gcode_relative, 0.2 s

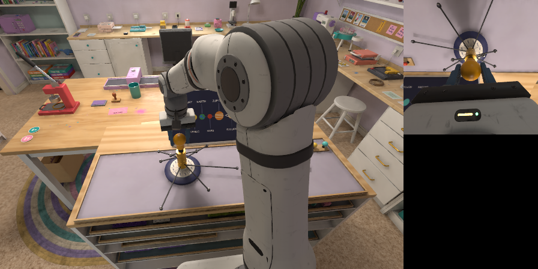R 504 163 179, 0 0 -100, -8 100 0, 45. Base. Camera 7 141 658, 73 -8 -67, -11 -99 0

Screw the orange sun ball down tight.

G91 G1 X0.0 Y0.0 Z0.0 A0.0 B0.0 C-7.0 S42.2
